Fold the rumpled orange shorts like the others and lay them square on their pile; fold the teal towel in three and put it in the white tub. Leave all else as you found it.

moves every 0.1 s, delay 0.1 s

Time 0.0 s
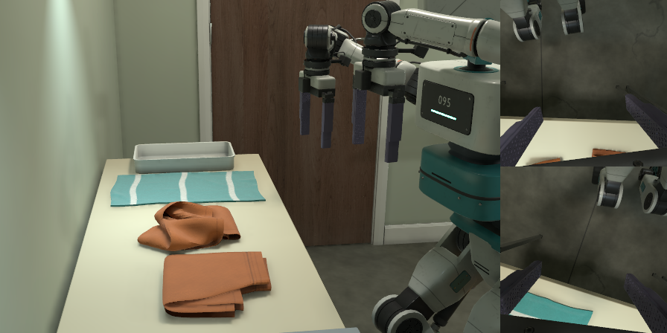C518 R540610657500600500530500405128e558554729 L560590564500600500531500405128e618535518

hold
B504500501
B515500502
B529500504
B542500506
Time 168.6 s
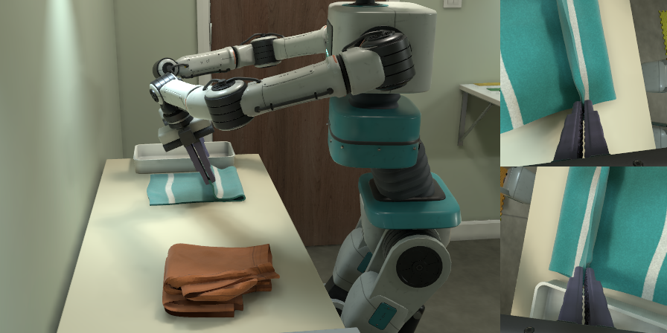C518 R465632685541591492410539483004e507560714 L471632634538591518592460506004e487565560

R494518500501499496500 L495518500501500496500
R496516500501499497500 L496516500501500497500
R498513500 L498513500
R499510500501500499500 L499510500499500499500
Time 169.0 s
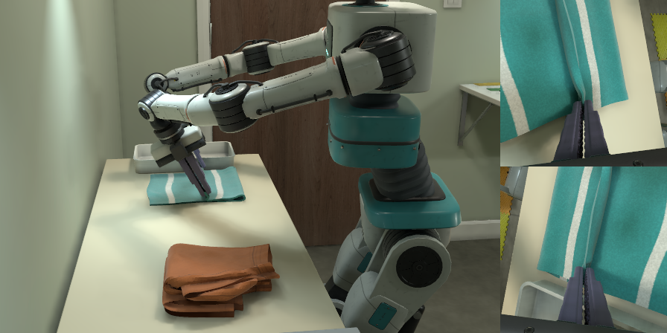C518 R463639685546589493412544482004e503563706 L469639634543588519589455505004e489567565

R500505500
hold
hold
hold
hold
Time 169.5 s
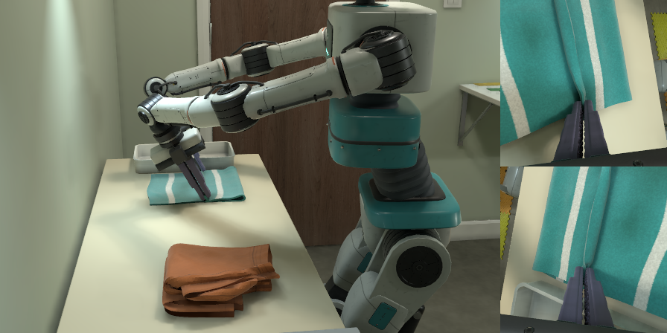C518 R463640685546589494412544482004e503563705 L469640634543588518589455506004e490568567

hold
L499500500
hold
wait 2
R501497501500500501500 L501497500500501501500
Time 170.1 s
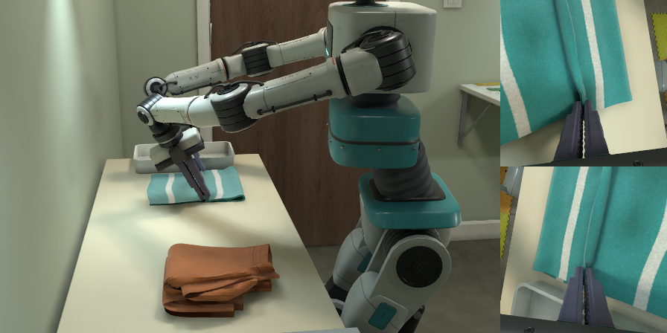C518 R463640685546589494412544482004e503563705 L469640634543588518589455506004e490567567

R502493501500500502500 L502493500500500502500
R504488501499500503500 L504488500500499503500
R507484501499501504500 L507484501500499504500
R509482501499501505500 L509482502499499505500
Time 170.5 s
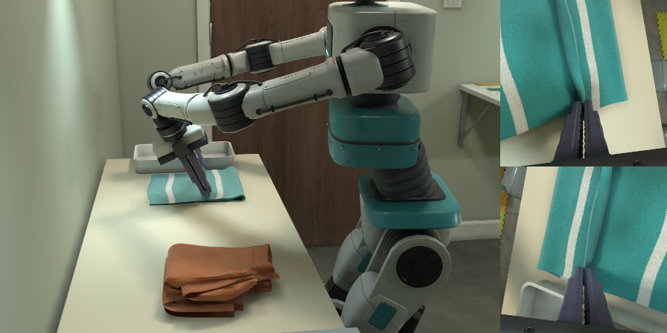C518 R464635685541591493410540483004e507561713 L470635634538591518592460506004e488566561

R511481501499501506500 L511482501499500506500
R513482501499501506500 L513482501499500506500
R515483502498501506500 L516483502499499505500
R516484502498501505500 L517485502499499506500
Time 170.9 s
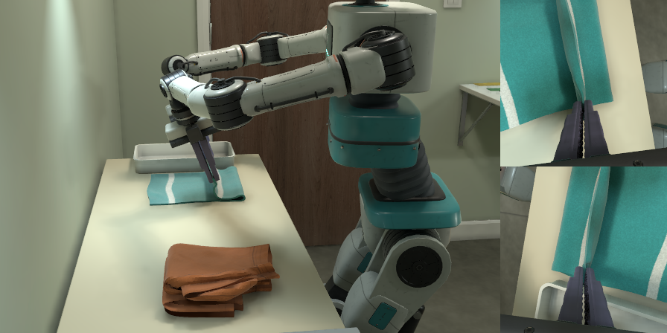C518 R470627686532594491406530483004e516558725 L476627635529594517595469508004e486563554

R517486502499501505500 L517487502499499506500
R518488502499501506500 L518488502499499506500
R519489503499501507500 L518489502499499506500
R519491503498501507500 L519490503499499507500
